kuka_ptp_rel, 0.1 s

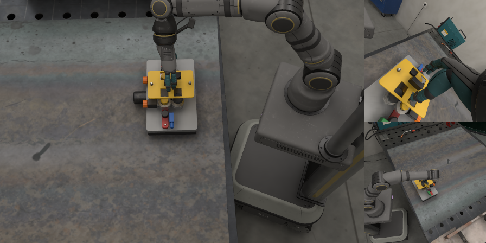R joints -8 30 2 75 35 86 -109, 469 171 151, 0 0 -100, -39 92 0, 63, tips 13 1 105, 20 74 106, 5 78 105. Torso joints 505. Base. Camera 216 764 1215, 14 -40 -91, -93 -36 1

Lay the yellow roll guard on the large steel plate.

PTP_REL {A1 -0.01, A2 0.31, A3 0.08, A4 0.50, A5 0.02, A6 -0.71, A7 -0.40}
GRIP(43.0)
SET_thumb({thumb_x 0.0, thumb_y 4.4, thumb_z 0.0})
SET_index({index_x 0.0, index_y -3.0, index_z 0.1})
SET_middle({middle_x 0.0, middle_y -3.4, middle_z 0.0})
